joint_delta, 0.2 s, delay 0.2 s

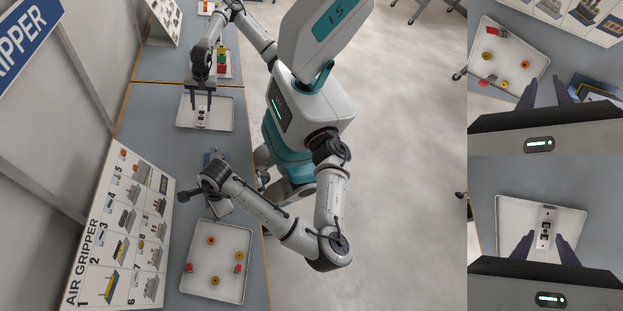R joints 128 48 -122 116 -69 78 -17, 399 -214 931, 0 0 -100, 97 -23 0, 58. L joints 105 60 -92 106 101 -98 65, 435 293 956, 0 -1 -100, 31 -95 1, 41. Torso joints 295. Base. Camera 499 542 1676, -21 -52 -83, -97 22 10

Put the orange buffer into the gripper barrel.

L460561485449446527516500 B500500500
